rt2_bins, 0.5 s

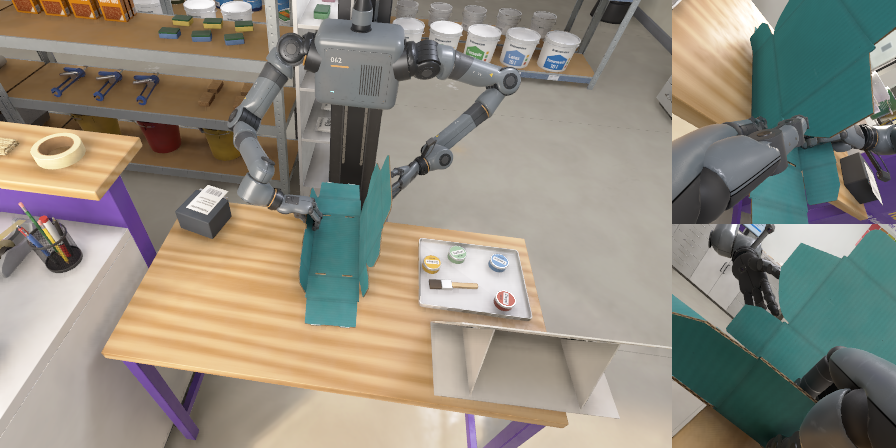R 539 -79 828, -4 36 -93, -9 93 37, 0, tips 17 39 123, 24 53 124, 6 53 124, -13 54 120. L 345 110 890, -9 -100 -4, -93 7 36, 45, tips 71 -88 86, 33 -143 96, 6 -155 99, -22 -147 93. Base. Camera 1391 76 1752, -68 -6 -73, -13 99 3

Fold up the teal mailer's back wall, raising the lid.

0 139 129 134 111 127 126 230 127 116 130 129 138 130 128 138 129 127 135 128 125 123 127 127 125 134 134 128 128 128 128 128 128 128 128 128 128 128 128 128 128 128
